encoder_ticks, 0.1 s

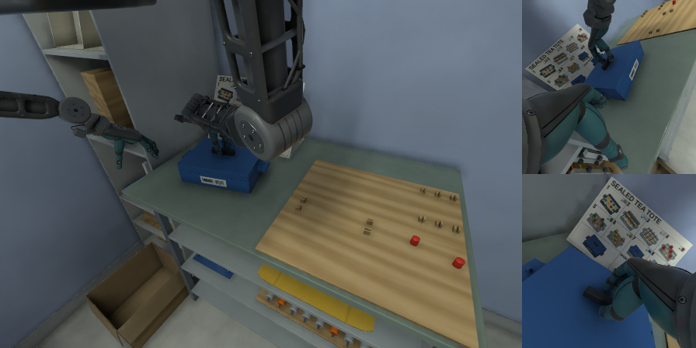R joints 10 8 -54 83 -25 -64 70, 451 -3 103, 6 0 -100, 99 -12 6, 30, tips 15 24 125, 24 69 126, 6 70 125, -10 41 66. L joints -27 48 -20 111 45 -32 -23, 303 246 114, 0 0 -100, -71 71 0, 96, tips 15 12 123, 21 -106 124, 4 -106 125, -13 -107 122. Torso joints 611. Base. Camera -242 -350 532, 77 23 -59, 26 -97 -5
2163,2139,1435,2987,1766,1320,2845,30,15,24,125,24,69,126,6,70,125,-10,41,66,1745,2592,1818,3313,2564,1686,1781,96,15,12,123,21,-106,124,4,-106,125,-13,-107,122,611,0,0,2048

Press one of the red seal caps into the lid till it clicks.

2162,2141,1436,2996,1768,1314,2841,31,15,23,124,24,69,126,6,70,125,-10,40,66,1745,2592,1818,3313,2564,1686,1781,96,15,12,123,21,-106,124,4,-106,125,-13,-107,122,611,0,0,2048
